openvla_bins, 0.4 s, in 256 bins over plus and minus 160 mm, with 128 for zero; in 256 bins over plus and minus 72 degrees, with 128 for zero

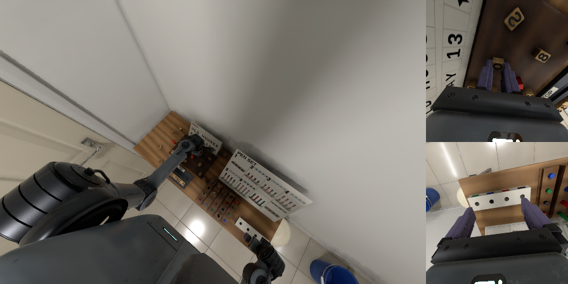R 207 498 699, 0 36 93, -80 -56 22, 94. L -93 72 981, 0 36 93, -43 84 -33, 21. Base. Head 37 69. Camera 970, 0 -36 -93

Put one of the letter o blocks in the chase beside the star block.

128 128 128 128 128 128 255 119 136 92 125 128 131 32 128 128 128 128 128
